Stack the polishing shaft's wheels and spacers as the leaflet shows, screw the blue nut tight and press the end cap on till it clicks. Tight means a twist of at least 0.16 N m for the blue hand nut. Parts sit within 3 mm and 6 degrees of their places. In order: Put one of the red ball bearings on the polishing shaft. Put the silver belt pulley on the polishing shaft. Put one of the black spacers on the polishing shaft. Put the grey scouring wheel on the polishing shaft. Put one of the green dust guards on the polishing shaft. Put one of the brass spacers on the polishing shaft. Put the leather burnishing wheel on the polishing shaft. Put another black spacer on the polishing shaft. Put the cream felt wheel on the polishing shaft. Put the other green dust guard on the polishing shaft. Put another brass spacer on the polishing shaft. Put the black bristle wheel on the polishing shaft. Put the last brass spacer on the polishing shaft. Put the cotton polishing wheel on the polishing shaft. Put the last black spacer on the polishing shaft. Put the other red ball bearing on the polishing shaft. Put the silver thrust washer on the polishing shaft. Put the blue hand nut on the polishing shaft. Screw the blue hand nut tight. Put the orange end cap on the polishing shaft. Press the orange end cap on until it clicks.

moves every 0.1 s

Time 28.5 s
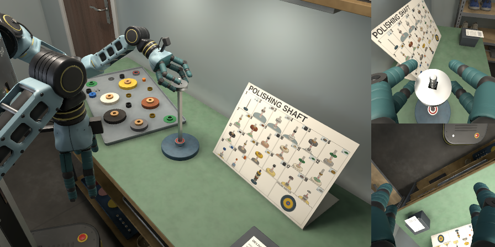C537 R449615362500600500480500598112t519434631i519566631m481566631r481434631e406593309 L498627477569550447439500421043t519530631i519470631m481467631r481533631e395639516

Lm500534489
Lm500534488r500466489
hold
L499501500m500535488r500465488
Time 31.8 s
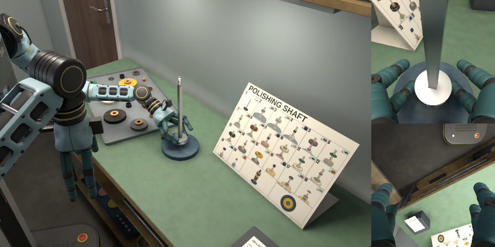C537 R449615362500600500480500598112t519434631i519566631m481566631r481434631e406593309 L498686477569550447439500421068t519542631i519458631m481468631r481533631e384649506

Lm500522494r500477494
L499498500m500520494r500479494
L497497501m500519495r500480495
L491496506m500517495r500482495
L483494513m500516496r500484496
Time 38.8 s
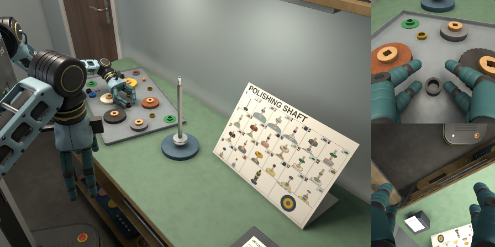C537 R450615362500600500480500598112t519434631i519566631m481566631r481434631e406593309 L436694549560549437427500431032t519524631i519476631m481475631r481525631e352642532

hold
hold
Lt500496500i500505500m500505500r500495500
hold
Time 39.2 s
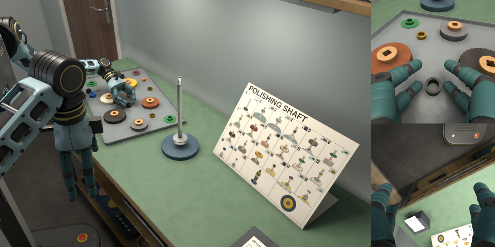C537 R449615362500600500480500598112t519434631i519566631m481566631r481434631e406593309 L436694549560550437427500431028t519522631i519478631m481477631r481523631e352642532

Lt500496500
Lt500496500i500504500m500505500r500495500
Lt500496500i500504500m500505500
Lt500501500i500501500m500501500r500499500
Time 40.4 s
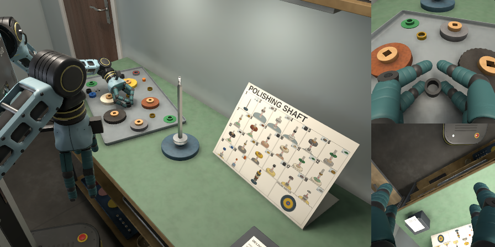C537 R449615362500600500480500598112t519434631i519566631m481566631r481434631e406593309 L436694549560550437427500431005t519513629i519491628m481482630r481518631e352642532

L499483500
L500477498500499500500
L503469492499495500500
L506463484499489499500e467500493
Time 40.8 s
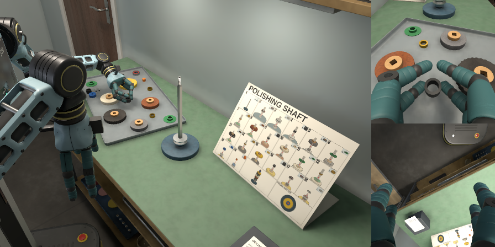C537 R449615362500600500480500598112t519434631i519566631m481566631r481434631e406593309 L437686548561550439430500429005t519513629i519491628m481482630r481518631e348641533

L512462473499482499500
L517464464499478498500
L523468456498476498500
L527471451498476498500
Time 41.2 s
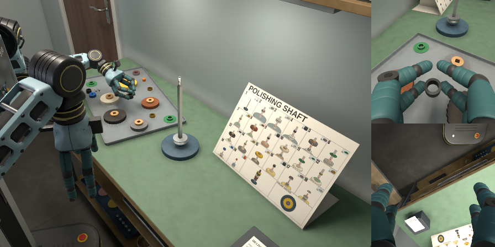C537 R449615362500600500480500598112t519434631i519566631m481566631r481434631e406593309 L444674536575550456449500414005t519512629i519491628m481482630r481518631e335643527

L530473446499476498500
L532472444499477498500e496513476
L531467443500481498500e509519472
L530462444499484498500
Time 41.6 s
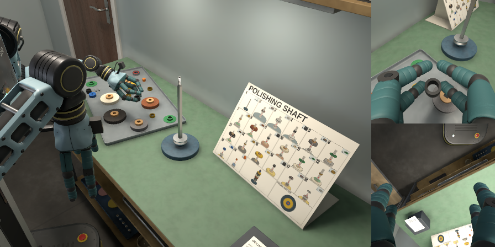C537 R449615362500600500480500598112t519434631i519566631m481566631r481434631e406593309 L455665518584549476472500404005t519512629i519491628m481482630r481518631e333647519

L526454449
L523448455
L518442463500502500500
L515438470500507500500
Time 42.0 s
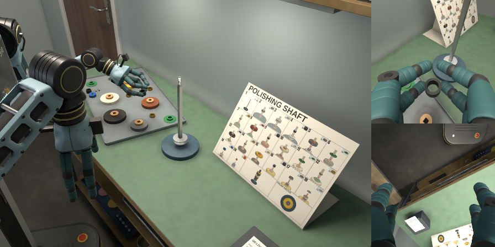C537 R449615362500600500480500598112t519434631i519566631m481566631r481434631e406593309 L463648503585548480477500403005t519512629i519491628m481482630r481518631e344653512

L513435476500511500500
L513433480500514500500
L516434481500516501500
L519437481500517501500
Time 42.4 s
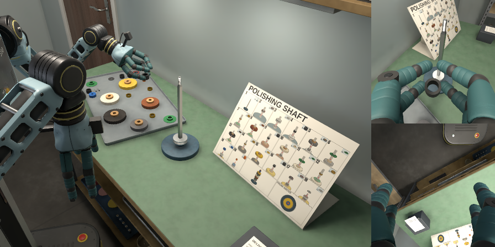C537 R449615362500600500480500598112t519434631i519566631m481566631r481434631e406593309 L467628496582549469465500406005t519512629i519491628m481482630r481518631e364650520

L521447482500515501500
L520459485500511500500
L513475490
L506488495500503500500
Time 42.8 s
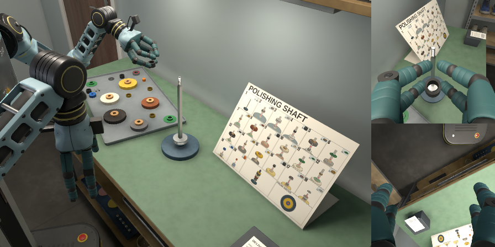C537 R450615362500600500480500598112t519434631i519566631m481566631r481434631e406593309 L474613490576550458452500412005t519512629i519491628m481482630r481518631e382642523

hold
hold
hold
hold
hold
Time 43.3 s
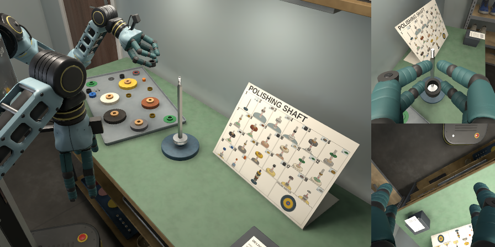C537 R449615362500600500480500598112t519434631i519566631m481566631r481434631e406593309 L475612490575550458451500413005t519512629i519491628m481482630r481518631e383641524

L509500495
L521500488
L536501480
L544501475
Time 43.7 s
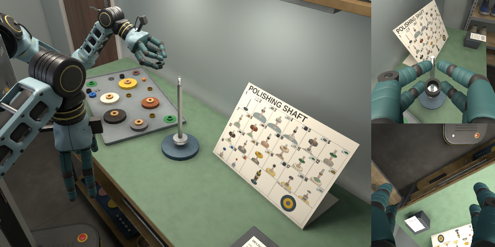C537 R449615362500600500480500598112t519434631i519566631m481566631r481434631e406593309 L483613486575550458451500413005t519512629i519491628m481482630r481518631e388640522

L545501474
L540501476
L530502482
L520504488
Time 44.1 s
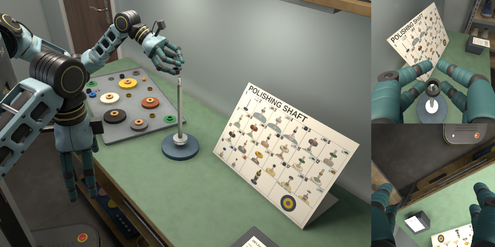C537 R450615362500600500480500598112t519434631i519566631m481566631r481434631e406593309 L496614478575551457451500413005t519512629i519491628m481482630r481518631e398636515

L511506494
L504509498
L500513500
L499518501
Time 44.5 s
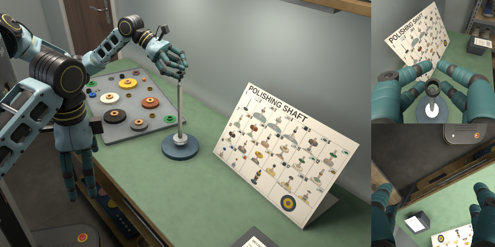C537 R449615362500600500480500598112t519434631i519566631m481566631r481434631e406593309 L498617477575550458451500413005t519512629i519491628m481482630r481518631e399636514

L499525501
L499530501
L498538500
L498545500
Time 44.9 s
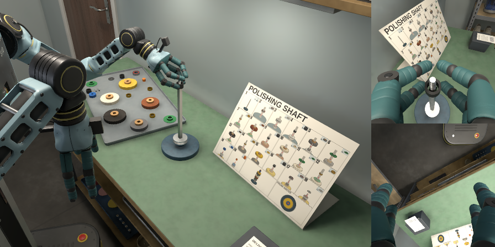C537 R449615362500600500480500598112t519434631i519566631m481566631r481434631e406593309 L498628477575550458451500413005t519512629i519491628m481482630r481518631e394640513

L498553500
L499560501
L499565501
L499567501
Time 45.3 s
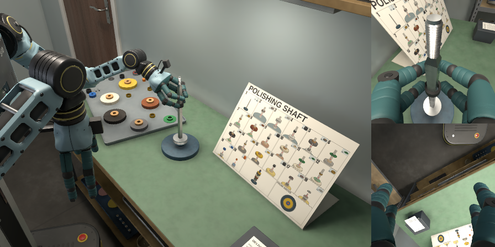C537 R449615362500600500480500598112t519434631i519566631m481566631r481434631e406593309 L499645477575550458451500413005t519512629i519491628m481482630r481518631e387646511

L498567501
L498566500
L498562500
L498557501
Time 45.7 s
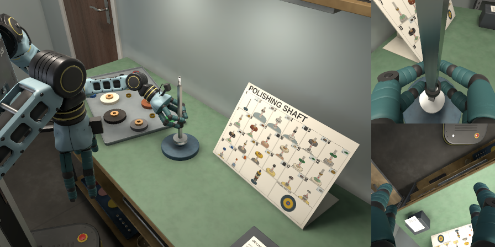C537 R449615362500600500480500598112t519434631i519566631m481566631r481434631e406593309 L499670477575550457451500413005t519512629i519491628m481482630r481518631e381650509

L498545501
L498533501
L499518500
hold
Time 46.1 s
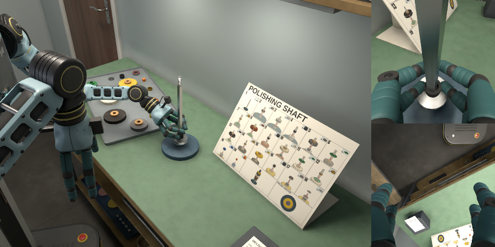C537 R449615362500600500480500598112t519434631i519566631m481566631r481434631e406593309 L498682477575550458451500413005t519512629i519491628m481482630r481518631e380651507

L499501501
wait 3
Lr500491497
L499500500t500505501i500494502m500503499r500497499
L499501500t500513502i500484503m500493500r500507500
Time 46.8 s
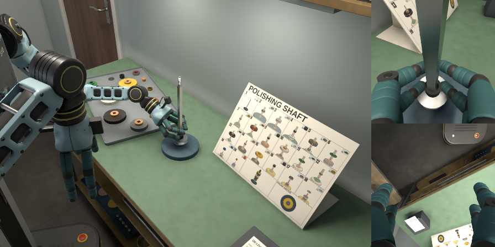C537 R449615362500600500480500598112t519434631i519566631m481566631r481434631e406593309 L498682477575550458451500413010t519515629i519489628m481481630r481518631e380651507

Lt500518502i500478503m500487500r500514500
Lt500515501i500481502m500486500r500515500
L498498502r500510501
L492496505m500495500r500504500
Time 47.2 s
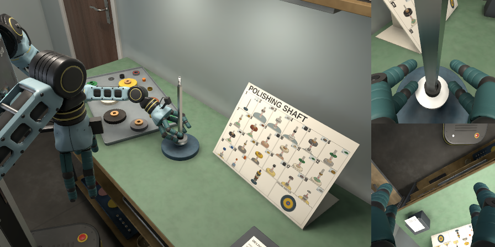C537 R449615362500600500480500598112t519434631i519566631m481566631r481434631e406593309 L498682477575550458451500413047t519532631i519469631m481468631r481532631e380651507

L484493510
L474489517501501501500
L466485524502503503500
L461482533502507504500
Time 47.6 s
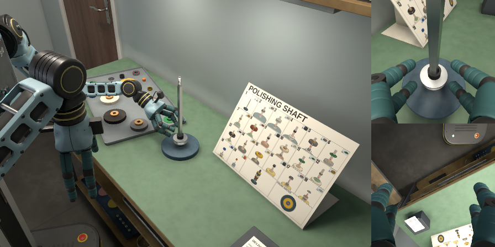C537 R449615362500600500480500598112t519434631i519566631m481566631r481434631e406593309 L490678483574552458450500413049t519532631i519468631m481467631r481532631e374652511

L458481538502511503500
L455483542500512501500
L452488542500511500500
L450494541499509500500
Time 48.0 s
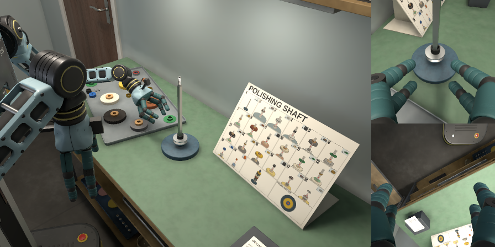C537 R450615362500600500480500598112t519434631i519566631m481566631r481434631e406593309 L476674495568554451441500419049t519532631i519467631m481467631r481532631e362648524

L448500539499506499500
L449508535498502499500
L453515531498498498500
L464520523498495498500
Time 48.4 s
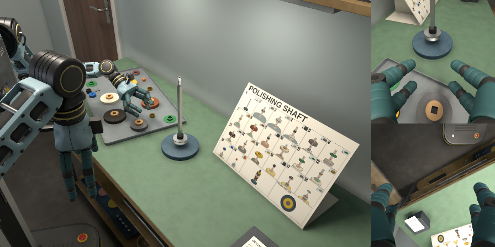C537 R449615362500600500480500598112t519434631i519566631m481566631r481434631e406593309 L458676508567552448439500421049t519532631i519467631m481467631r481532631e346644529

L475522515498493497500
L487516507499494498500
L494508503499496499500
hold
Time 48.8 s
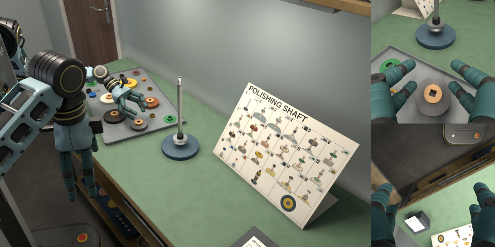C537 R449615362500600500480500598112t519434631i519566631m481566631r481434631e406593309 L453681511572550451444500417049t519532631i519467631m481467631r481532631e339644526

L499500500
hold
L499502500
L499512500
L499523500
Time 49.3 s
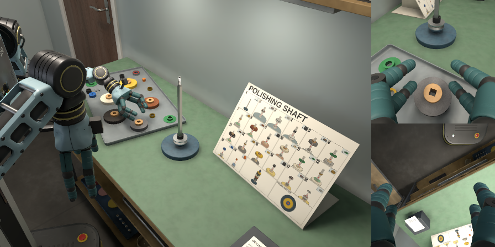C537 R449615362500600500480500598112t519434631i519566631m481566631r481434631e406593309 L453683510572550451444500417049t519532631i519467631m481467631r481532631e339645526

L499528500
L499526500
L499517499
hold
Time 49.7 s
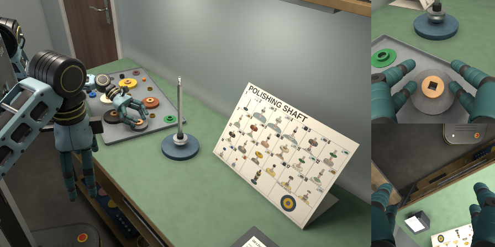C537 R449615362500600500480500598112t519434631i519566631m481566631r481434631e406593309 L453691510572549451444500417049t519532631i519467631m481467631r481532631e340647523

hold
hold
Lm500501501
Lt500494500i500506500m500506501r500495501
L499502501t500488500i500512500m500512500r500489500
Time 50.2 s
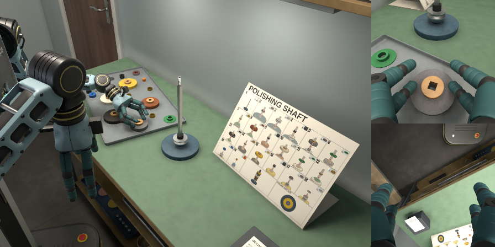C537 R449615362500600500480500598112t519434631i519566631m481566631r481434631e406593309 L453691510572550451444500417044t519529631i519470631m481468631r481531631e341647522

Lm500512500r500489500
Lt500496500i500506499m500507499r500493499
L499502500t500487496i500521493m500522493r500477493
Lt500478490i500534483m500536483r500464483
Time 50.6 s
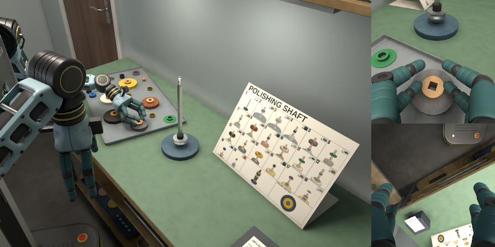C537 R449615362500600500480500598112t519434631i519566631m481566631r481434631e406593309 L453691510572550451444500417013t519516629i519487628m481476631r481523631e341647522

Lt500477490i500533482m500538481r500462481
L499499500t500510504i500486505m500503500r500498500
L498494500m500503501r500498501
L499486500m500504501
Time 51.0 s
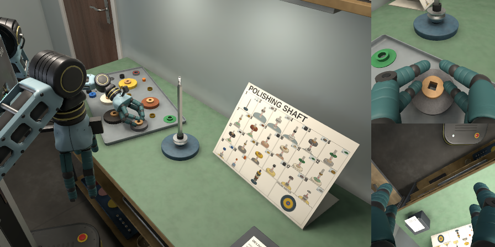C537 R449615362500600500480500598112t519434631i519566631m481566631r481434631e406593309 L453691510572550451444500417011t519516630i519488628m481475631r481524631e340647523

L500477500500499500500i500491503m500506500r500496500
L502464496500494499500m500507499r500494499
L505452490499489499500
L512445480499484499500m500507498r500493498
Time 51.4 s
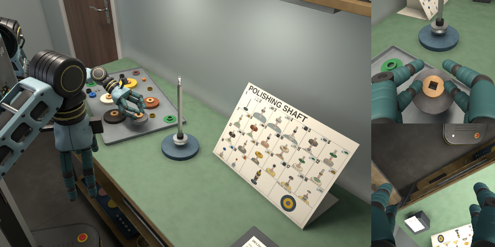C537 R449615362500600500480500598112t519434631i519566631m481566631r481434631e406593309 L455678509575550457450500413025t519521631i519480631m481476632r481524632e338645525

L518442471499483498500m500508498r500492498
L522442466499483498500r500491498
L524442465499486498500m500509497r500491498
L523440469500489499500r500490497
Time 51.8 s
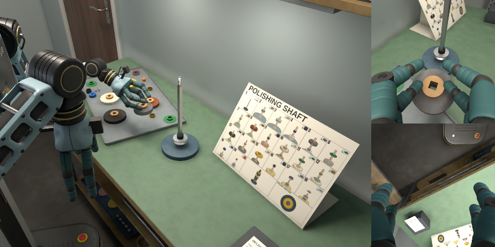C537 R449615362500600500480500598112t519434631i519566631m481566631r481434631e406593309 L462659498583549471467500406025t519521631i519480631m481477632r481524632e341649519

L520437475m500510497
L516434483500499500500m500510497r500489497
L512432490500504500500m500511497r500489497
L509431497500508500500r500488497
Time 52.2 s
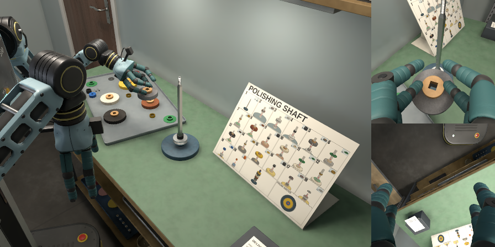C537 R449615362500600500480500598112t519434631i519566631m481566631r481434631e406593309 L468637492583549472468500405025t519521631i519480631m481477632r481524632e357652517

L509430502500511500500m500512496r500487496
L511433503500513500500
L515439501500514501500m500513496r500486496
L519454495500514500500
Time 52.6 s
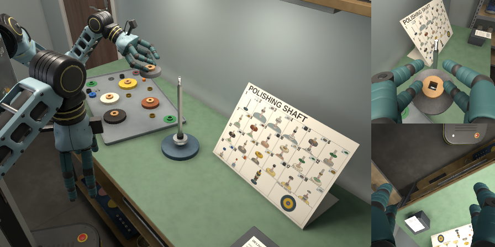C537 R449615362500600500480500598112t519434631i519566631m481566631r481434631e406593309 L472617492578550462457500410025t519521631i519480631m481477632r481523632e376644525

L521468491500511500500m500514496r500485496
L516483491500507500500
Lm500515495r500485495
Lr500484495
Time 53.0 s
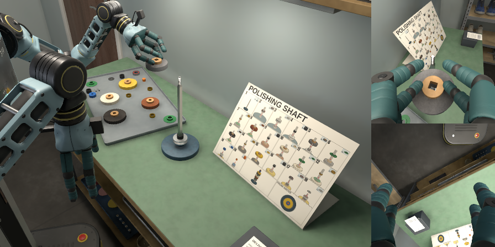C537 R450615362500600500480500598112t519434631i519566631m481566631r481434631e406593309 L478609489573551455448500415025t519521631i519480631m481477632r481523632e387638525

Lm500516495
Lr500483495
Lm500517494r500483494
Lr500482494
L505500497m500518494
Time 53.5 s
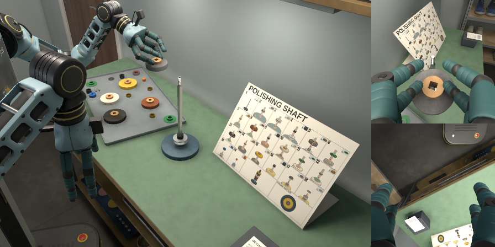C537 R449615362500600500480500598112t519434631i519566631m481566631r481434631e406593309 L478609489574550455448500415025t519521631i519480631m481477631r481523632e387638525

L515500491r500481494
L528500483500501500500m500519494
L539501476r500481493
L541501473m500520494r500480493
